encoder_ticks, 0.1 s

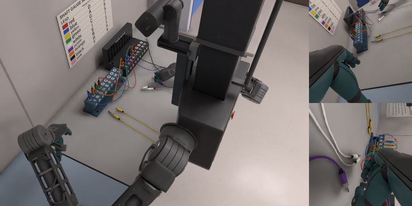R joints -46 23 33 131 81 -46 -114, 363 -396 43, 75 -23 -62, 30 95 1, 12, tips 17 28 106, 17 66 108, 6 44 74, -10 40 66. L joints 26 60 -9 117 95 -89 -33, 444 287 226, 0 0 -100, -34 94 0, 96, tips 15 12 123, 21 -106 124, 4 -106 125, -13 -107 122. Torso joints 380. Base. Camera -86 666 1148, 26 -60 -76, -90 -43 3
1519,2315,2425,3536,2967,1523,749,12,17,28,106,17,66,108,6,44,74,-10,40,66,2348,2730,1947,3374,3125,1039,1673,96,15,12,123,21,-106,124,4,-106,125,-13,-107,122,380,0,0,2048

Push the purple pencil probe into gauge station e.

1528,2304,2398,3512,2954,1544,731,12,18,28,107,17,66,108,6,44,74,-10,40,66,2348,2730,1947,3374,3125,1039,1673,96,15,12,123,21,-106,124,4,-106,125,-13,-107,122,380,0,0,2048
